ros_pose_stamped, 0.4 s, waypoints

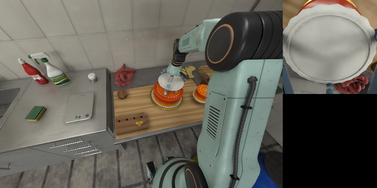R 498 -110 179, 0 0 -100, 13 99 0, 142, tips 0 -94 139, 80 46 140, -81 47 139. Base. Camera 46 194 686, 60 -13 -79, -21 -98 0
pose: {position: {x: 0.4975, y: -0.1104, z: 0.1785}, orientation: {x: 0.063, y: 0.998, z: 0.002, w: 0.001}}
gripper: {position: 0.1421}
thumb: {thumb_x: 0.0000, thumb_y: -0.0940, thumb_z: 0.1388}
index: {index_x: 0.0803, index_y: 0.0460, index_z: 0.1396}
middle: {middle_x: -0.0812, middle_y: 0.0466, middle_z: 0.1393}
base: {forward: 0.0000, left: 0.0000, turn_left: 0.000}

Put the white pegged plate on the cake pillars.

pose: {position: {x: 0.4985, y: -0.1106, z: 0.1719}, orientation: {x: 0.063, y: 0.998, z: 0.002, w: 0.001}}
gripper: {position: 0.1418}
thumb: {thumb_x: 0.0000, thumb_y: -0.0850, thumb_z: 0.1428}
index: {index_x: 0.0723, index_y: 0.0400, index_z: 0.1446}
middle: {middle_x: -0.0733, middle_y: 0.0406, middle_z: 0.1443}
